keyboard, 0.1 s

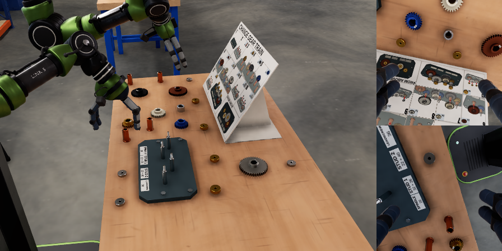R -216 562 903, -1 100 0, -99 -1 12, 100, tips 0 -59 145, 12 58 147, -12 58 147. L -50 485 1194, 31 95 4, -26 4 97, 101, tips 0 60 146, 12 -58 147, -12 -58 147. Base. Camera 698, -1 53 85, 100 2 0

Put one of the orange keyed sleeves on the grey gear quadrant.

R> f3 w6 x21 thumb 0 4 0 index 0 -4 0 middle 0 -4 0 L> a12 f6 w12 q1 j1 x20 thumb 0 -3 0 index 0 3 0 middle 0 3 0
